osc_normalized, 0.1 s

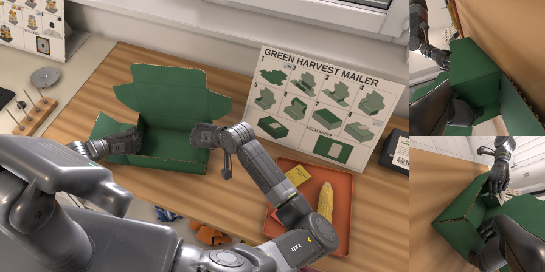R 501 -86 815, 49 3 -87, -5 100 0, 20, tips 14 28 123, 21 64 125, 4 62 124, -12 63 122, -27 65 109. L 494 147 816, 90 0 -43, -1 100 0, 0, tips 16 -42 124, 17 -53 125, 6 -45 62, -10 -43 56, -22 -42 51. Base. Camera -73 -234 1728, 55 14 -83, 21 -98 -3

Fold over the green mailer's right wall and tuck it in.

[0.007, -0.019, -0.018, 0.005, -0.091, 0.000, 1.00, 0.002, 0.011, -0.005, -0.002, -0.015, -0.005, 0.000, -0.009, -0.002, 0.000, 0.000, 0.000, 0.000, -0.007, 0.000, 0.000, 0.000, 0.000, 0.000, 0.000, 0.000, 1.00, 0.000, 0.000, 0.000, 0.000, 0.000, 0.000, 0.000, 0.000, 0.000, 0.000, 0.000, 0.000, 0.000, 0.000, 0.000, 0.000, 0.000, 0.000]
